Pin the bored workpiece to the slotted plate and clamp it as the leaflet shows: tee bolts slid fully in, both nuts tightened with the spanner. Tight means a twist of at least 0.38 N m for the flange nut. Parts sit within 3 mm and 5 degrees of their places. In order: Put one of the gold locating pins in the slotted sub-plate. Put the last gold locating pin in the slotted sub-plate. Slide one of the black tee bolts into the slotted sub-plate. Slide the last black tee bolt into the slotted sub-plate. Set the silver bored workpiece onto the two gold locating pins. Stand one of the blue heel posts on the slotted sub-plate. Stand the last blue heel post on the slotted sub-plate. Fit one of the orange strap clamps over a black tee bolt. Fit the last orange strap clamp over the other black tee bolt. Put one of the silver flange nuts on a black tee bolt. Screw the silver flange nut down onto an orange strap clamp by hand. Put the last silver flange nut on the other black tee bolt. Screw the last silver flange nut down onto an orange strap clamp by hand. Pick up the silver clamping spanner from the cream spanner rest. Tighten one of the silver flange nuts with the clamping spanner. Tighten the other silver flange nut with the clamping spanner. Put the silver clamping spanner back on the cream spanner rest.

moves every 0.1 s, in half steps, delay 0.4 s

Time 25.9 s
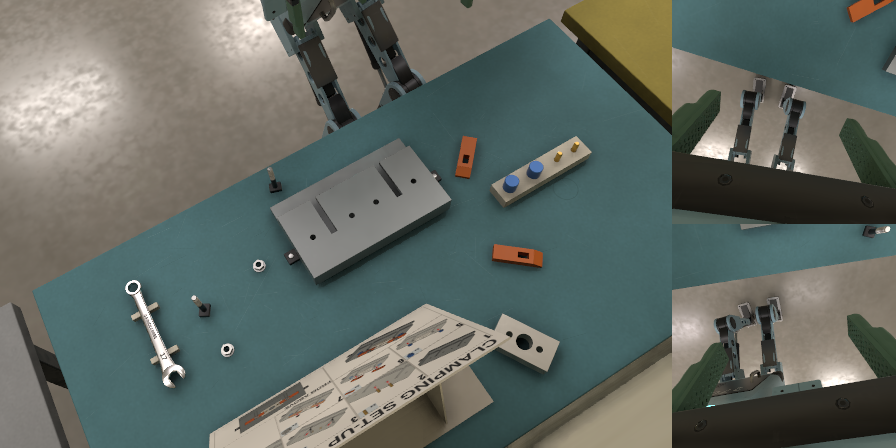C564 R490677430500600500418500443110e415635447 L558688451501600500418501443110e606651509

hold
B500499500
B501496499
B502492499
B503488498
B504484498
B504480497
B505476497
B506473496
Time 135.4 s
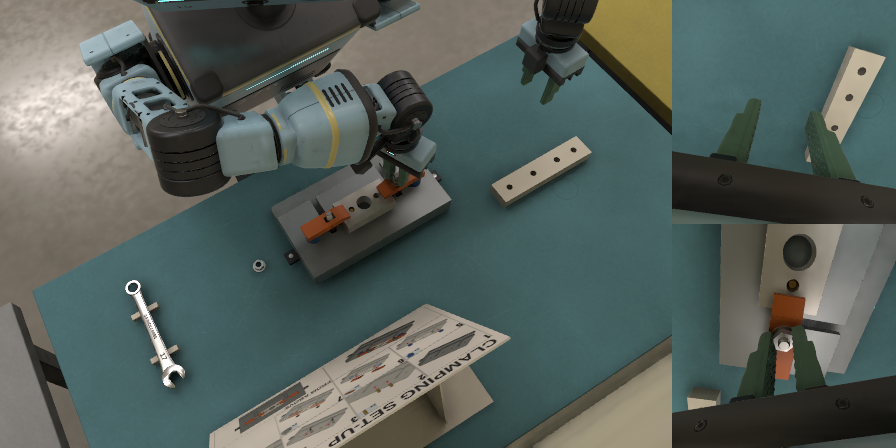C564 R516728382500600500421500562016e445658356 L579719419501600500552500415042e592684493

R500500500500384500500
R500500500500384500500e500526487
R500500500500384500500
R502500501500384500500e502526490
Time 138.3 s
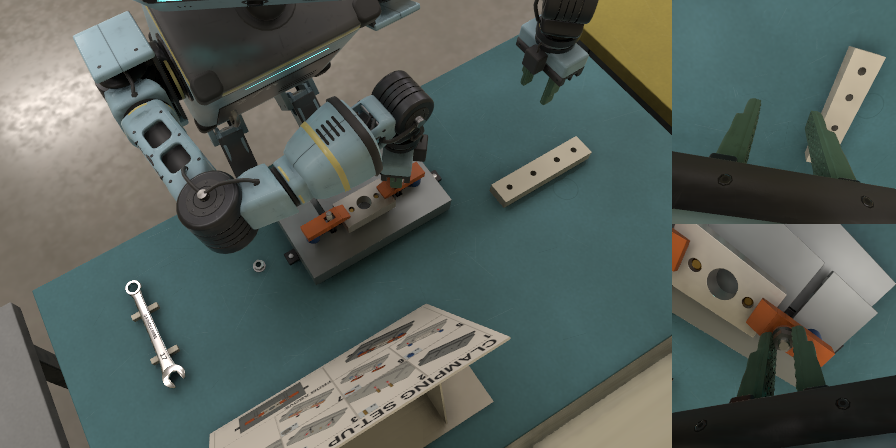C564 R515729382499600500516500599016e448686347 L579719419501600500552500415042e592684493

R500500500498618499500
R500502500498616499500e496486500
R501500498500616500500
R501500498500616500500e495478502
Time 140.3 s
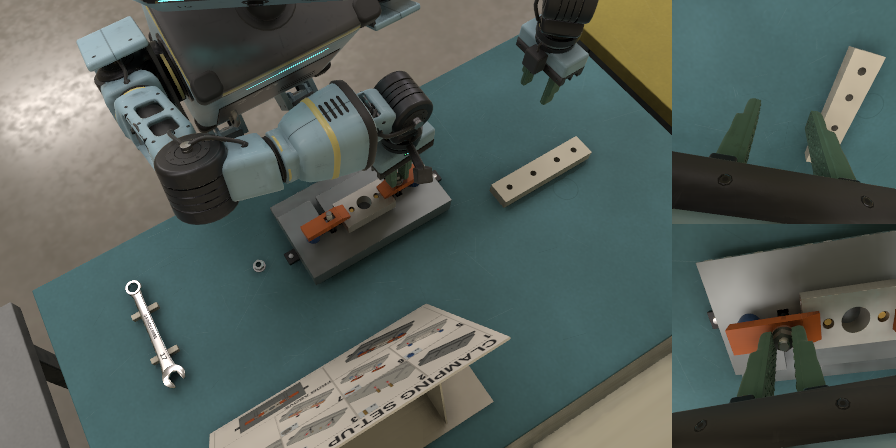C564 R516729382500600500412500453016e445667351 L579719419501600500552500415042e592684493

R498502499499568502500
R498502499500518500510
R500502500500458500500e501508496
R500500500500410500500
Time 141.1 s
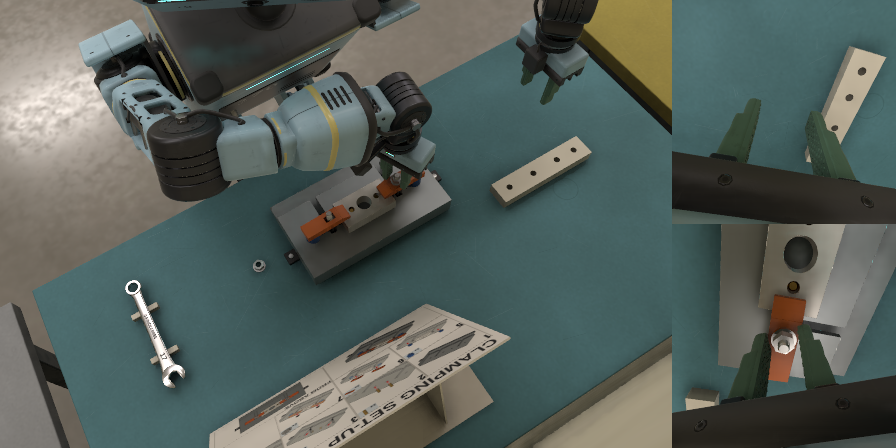C564 R515729382500600500415500552026e445660355 L579719419501600500552500415042e592684493

R500500500500388500500
R500498500500388500500e501520492
R500500500500388500500
R500500500500388500500
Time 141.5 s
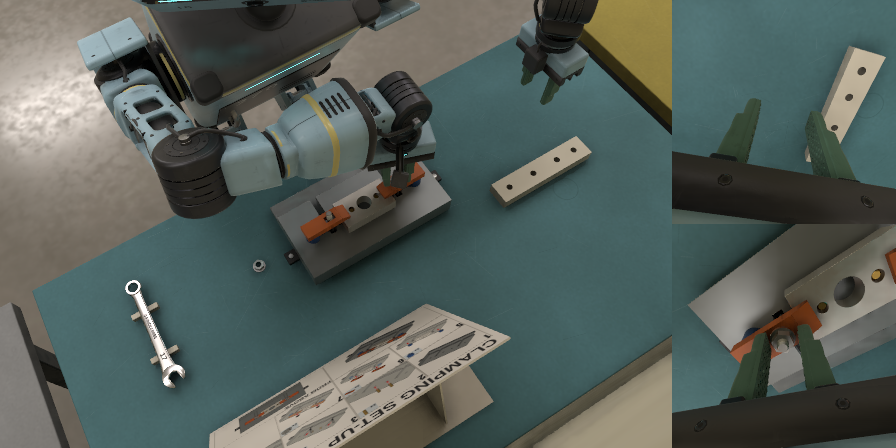C564 R515729382500600500404500472026e445666352 L579719419501600500552500415042e592684493

R500500500500388500500e502518494
R500500500500388500500
R500500500500388500500
R500502500500388500500e504522495
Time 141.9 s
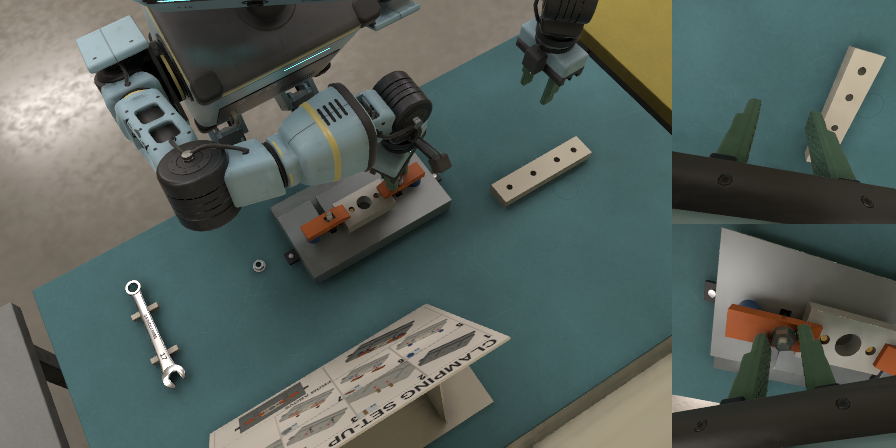C564 R515729382500600500456500410026e446671350 L579719419501600500552500415042e592684493

R500500500500388500500
R500500500500388500500e506512500
R502500501500388500500
R500500500500390500500
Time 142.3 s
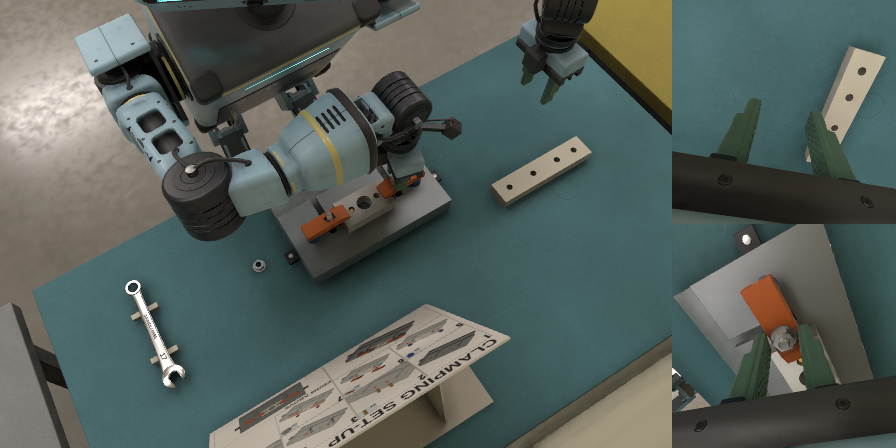C564 R515729382500600500538500407026e446676348 L579719419501600500552500415042e592684493

R500500500500388500500e503512499
R500500500500396500486
R500500500498434499500
hold
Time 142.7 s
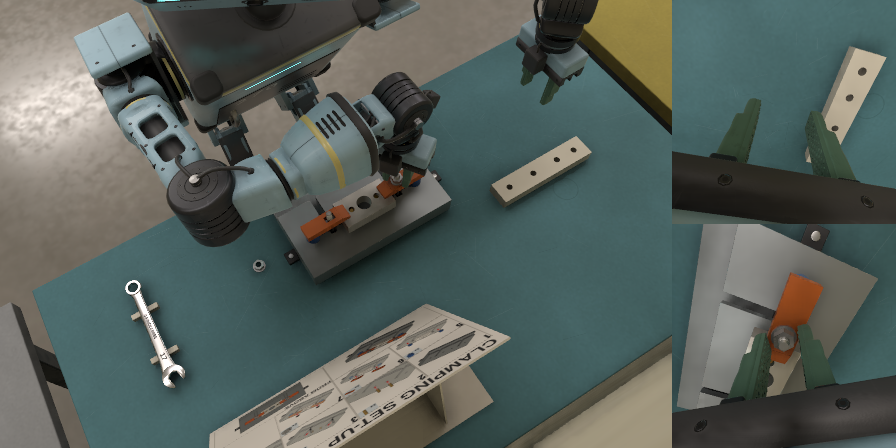C564 R516729382500600500594500466026e447680348 L579719419501600500552500415042e592684493

R500500500500496500500
hold
hold
R500500500500546500500
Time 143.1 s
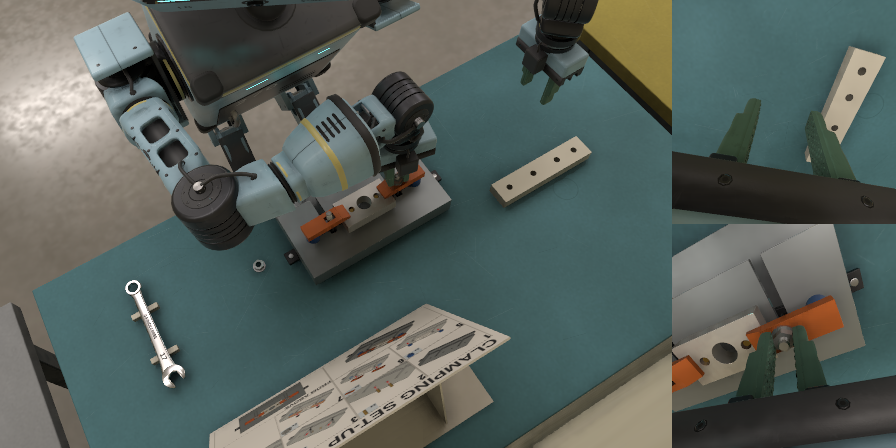C564 R515729382499600500594500534016e447683347 L579719419501600500552500415042e592684493

R500500500500594500500e496486500
R500500500500612500500
R500500500500610500500
R500500500500610500500e499482504
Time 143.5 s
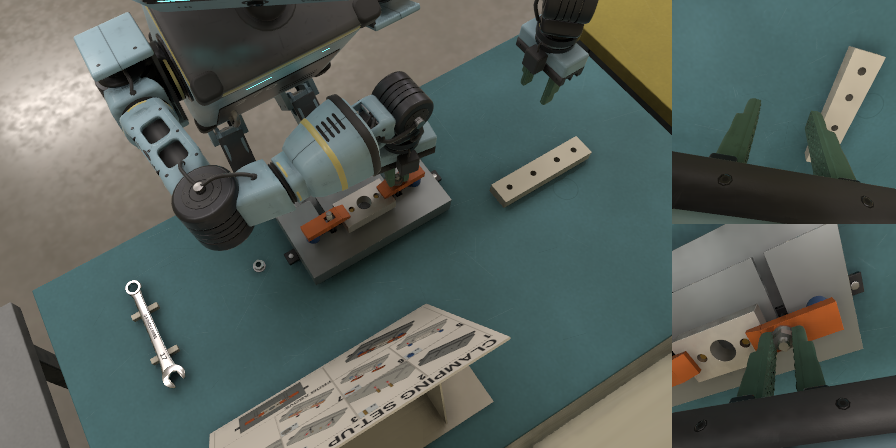C564 R515729382499600500593500536016e447683347 L579719419501600500552500415042e592684493

R500500500498610499500
R500500500498612499500
R501500498500612500500e496478505
R501500498500610500500
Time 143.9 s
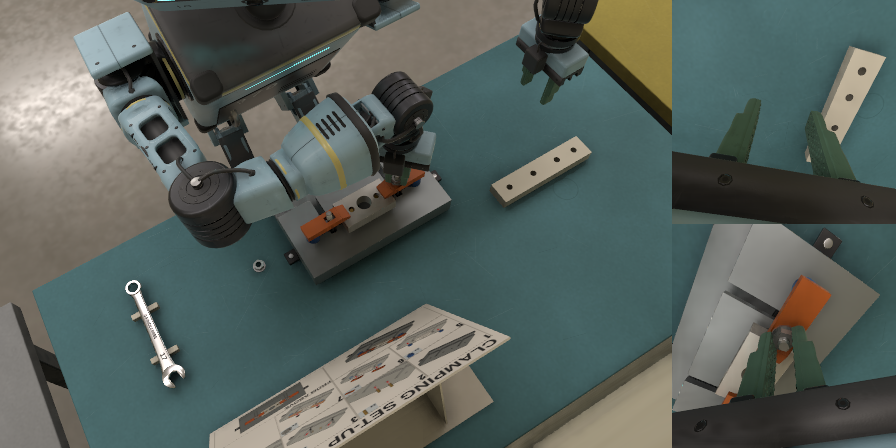C564 R515729382500600500593500462016e447680348 L579719419501600500552500415042e592684493

R501500498500610500500
R501500498498612499500e500480506
R501500498498612499500
R501500498499612502500e498472510
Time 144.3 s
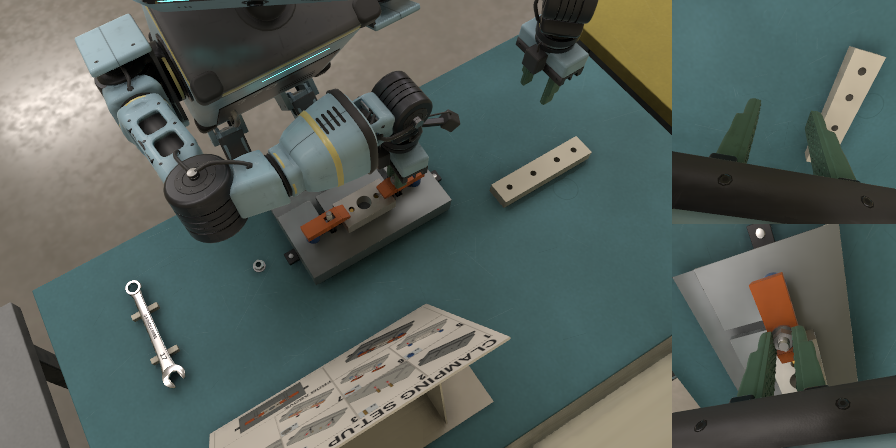C564 R515729382500600500535500406016e446676348 L579719419501600500552500415042e592684493

R499500497499610502500
R499500497497612501500
R499500497498612499500e498472512
R499502497500612500500
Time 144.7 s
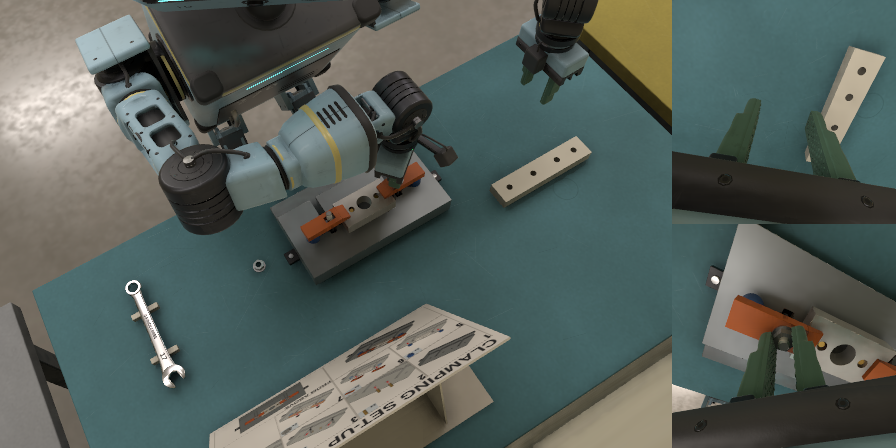C564 R516729382500600500454500411016e446672350 L579719419501600500552500415042e592684493

R499502497499604502500
R499502497499566502500e500480511
hold
hold
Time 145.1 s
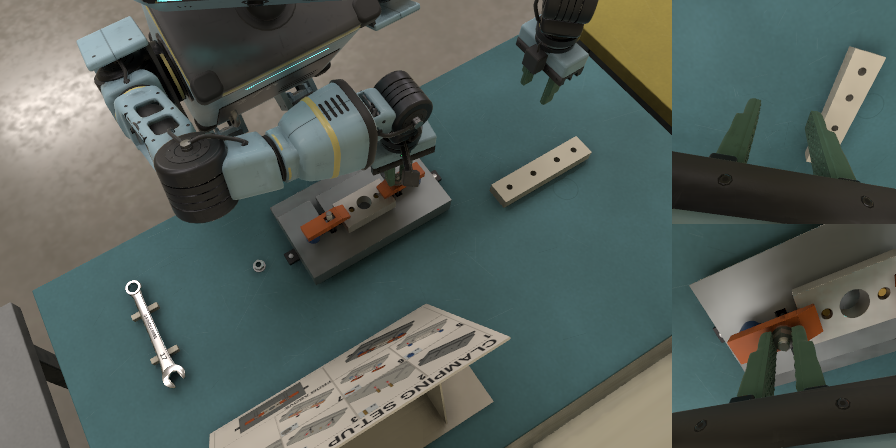C564 R516729382500600500403500474016e445666352 L579719419501600500552500415042e592684493

hold
R499500497498532499500
R499500497498562499500
R499500497500574500500
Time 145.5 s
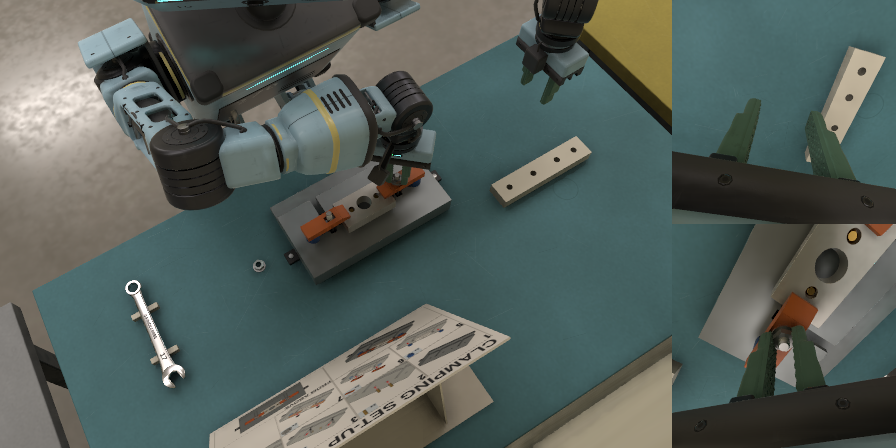C564 R516729382500600500403500523016e445663354 L579719419501600500552500415042e592684493

R499500497499570502500
R499500497499544502500
R499500497500510500510e500490506
R499500497500466500500
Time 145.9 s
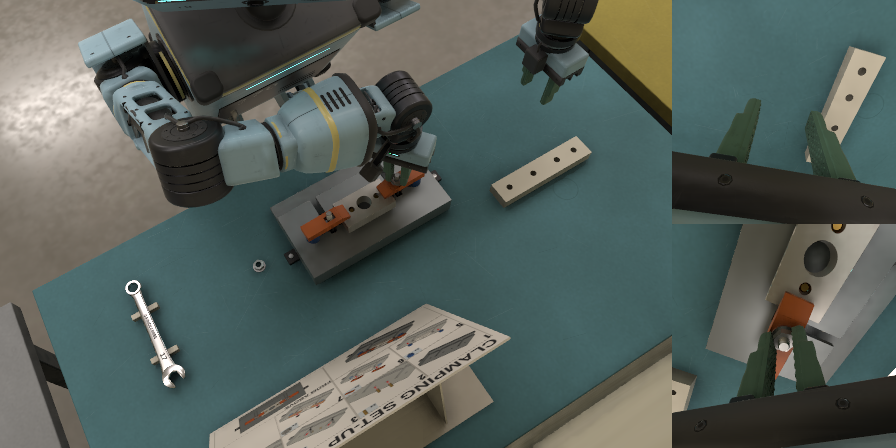C564 R516729382500600500410500544016e445661354 L579719419501600500552500415042e592684493

R499500497500428500500
R500500500500410500500
R502500501498406499500e502520490
R502500501498408499500
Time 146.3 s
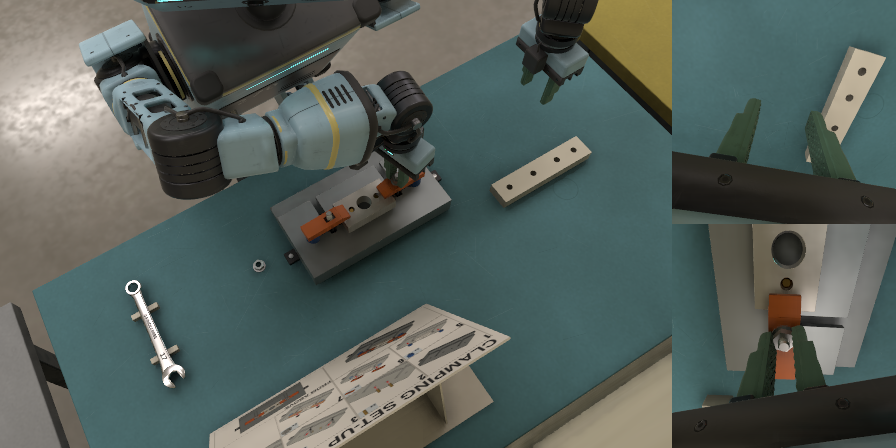C564 R516729382500600500428500569017e445659356 L579719419501600500552500415042e592684493

R499498502500414500486
R498500499499446502500
R500500500500480500500
hold
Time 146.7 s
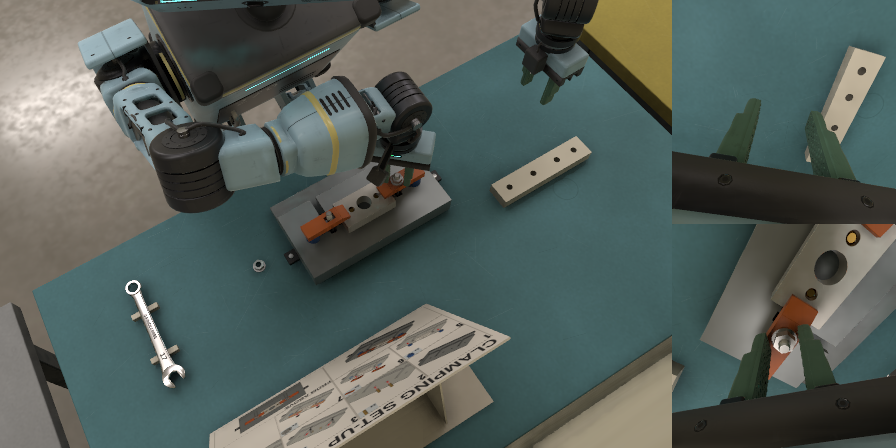C564 R516729382500600500401501515026e445663353 L579719419501600500552500415042e592684493

hold
hold
R500502500500528500500e500486506
R500502500500556500500
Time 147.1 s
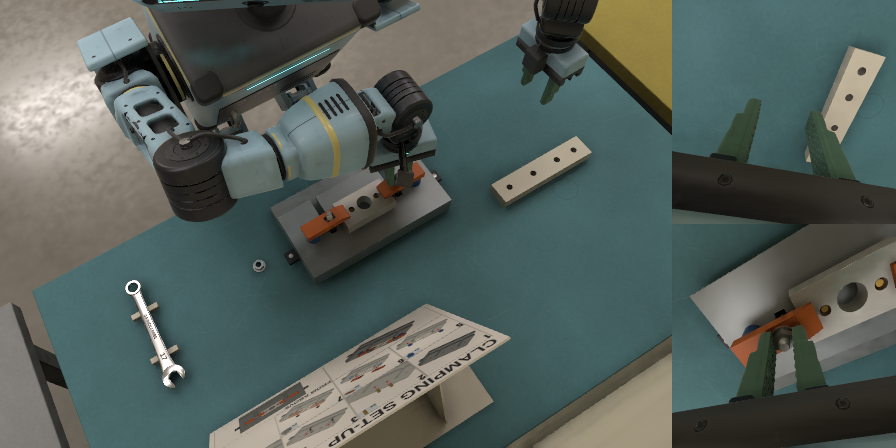C564 R516729382500600499403500474016e445667352 L579719419501600500552500415042e592684493

R500502500499568502500
R500502500500564500500
R500502500500542500500
hold
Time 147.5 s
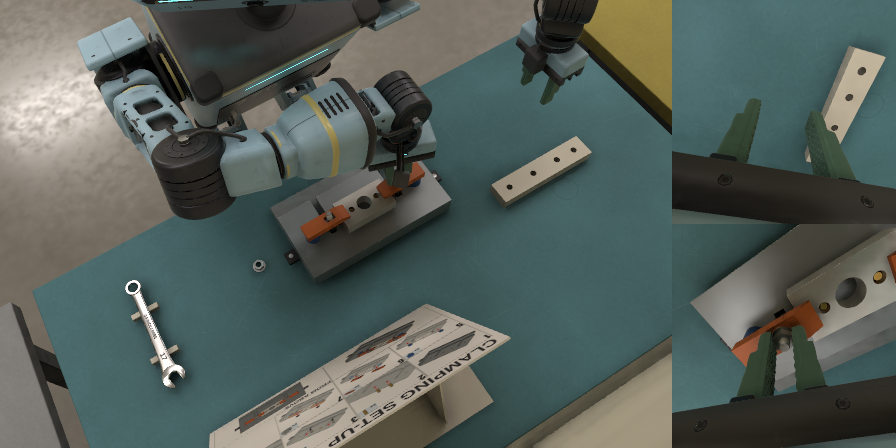C564 R516729382501600499401501487016e445666352 L579719419501600500552500415042e592684493

hold
hold
R500502500500502500510
hold
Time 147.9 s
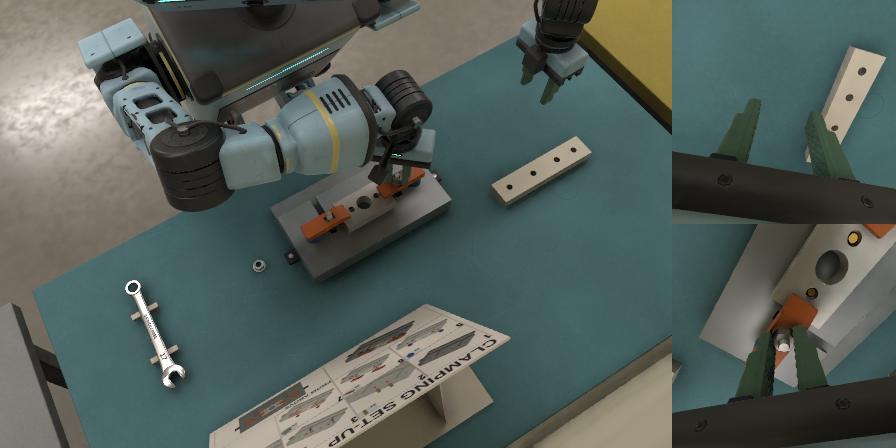C564 R516729382500600499403500522018e445663353 L579719419501600500552500415042e592684493

hold
R500500500
R500490500
R500476500
R491466495500490500500
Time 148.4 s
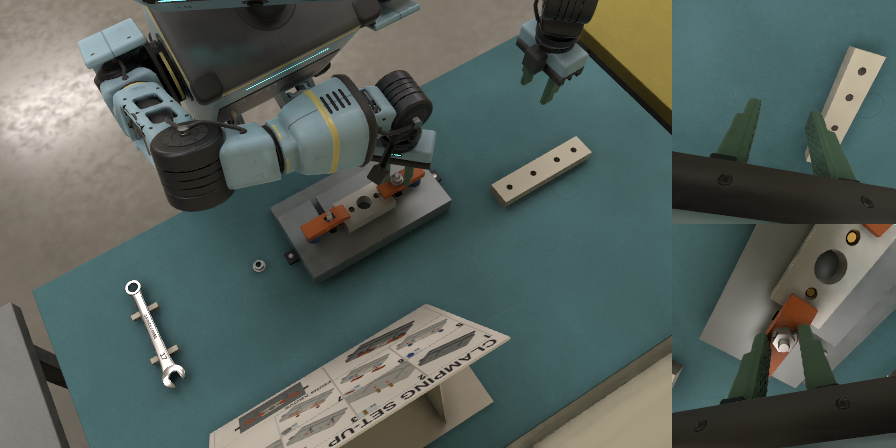C564 R516729382500600499403500523028e445663353 L579719419501600500552500415042e592684493

R475462487500472500500
R453466476500446500500e451492476
R432476466500420500500e433504462
R416486461502404501512e419516455
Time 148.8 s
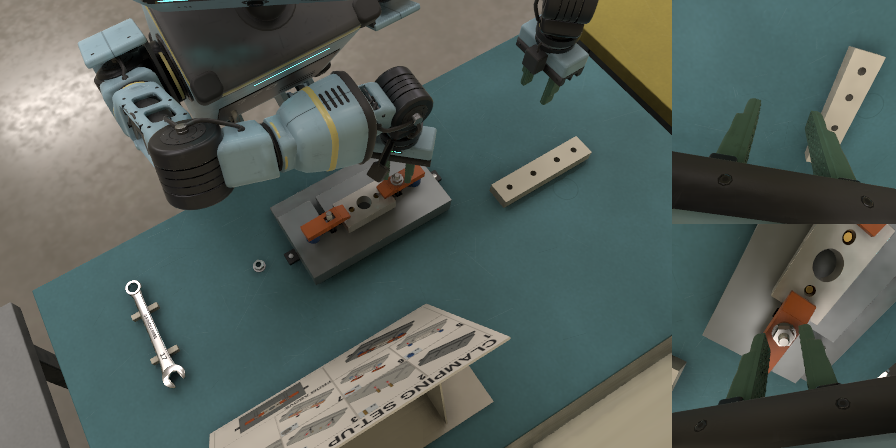C564 R515726382500600499403500523028e445662354 L579719419501600500552500415042e592684493

R412494457501398503500e414524455
R412496457499396502500e413530459
R413500459500396500500e411534465
R411502458500396500500e409540470
